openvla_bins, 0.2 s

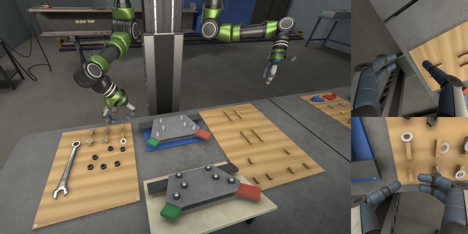R -239 17 730, -3 77 63, -96 15 -24, 31, tips 0 -25 129, 12 23 131, -12 24 131. L 477 -199 860, -4 77 64, -31 60 -74, 55, tips 0 37 146, 12 -35 146, -12 -36 146. Base. Camera 537, 4 -77 -63

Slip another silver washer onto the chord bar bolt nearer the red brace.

119 121 121 128 128 128 63 128 128 128 128 128 128 128 128 128 128 128 128 128 128 128 112 128 128 128 128 128 128 128 128 128 128 128 128
